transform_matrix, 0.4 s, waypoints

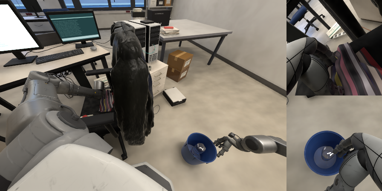R 540 -272 478, -44 27 -86, 88 -7 -47, 91, tips 10 -3 134, 25 105 136, 7 105 136, -11 105 132. L 489 741 484, -7 6 -100, -55 -84 -1, 59, tips 12 -13 134, 25 -88 135, 7 -89 136, -11 -90 131. Camera 122 43 1178, 59 37 -72, 53 -85 0
right matrix: 0.189 0.879 -0.438 0.540 0.961 -0.074 0.267 -0.272 0.202 -0.471 -0.859 0.478; gripper: 0.091; thumb: 0.010 -0.003 0.134; index: 0.025 0.105 0.136; middle: 0.007 0.105 0.136; ring: -0.011 0.105 0.132
left matrix: 0.833 -0.550 -0.066 0.489 -0.546 -0.835 0.061 0.741 -0.088 -0.015 -0.996 0.484; gripper: 0.059; thumb: 0.012 -0.013 0.134; index: 0.025 -0.088 0.135; middle: 0.007 -0.089 0.136; ring: -0.011 -0.090 0.131

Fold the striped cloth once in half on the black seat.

right matrix: 0.189 0.879 -0.438 0.540 0.961 -0.074 0.267 -0.272 0.202 -0.471 -0.859 0.477; thumb: 0.010 -0.002 0.134; ring: -0.011 0.105 0.131
left matrix: 0.832 -0.550 -0.068 0.494 -0.548 -0.835 0.051 0.746 -0.085 -0.005 -0.996 0.479; gripper: 0.069; thumb: 0.012 -0.008 0.134; index: 0.025 -0.097 0.135; middle: 0.007 -0.094 0.135; ring: -0.011 -0.094 0.131
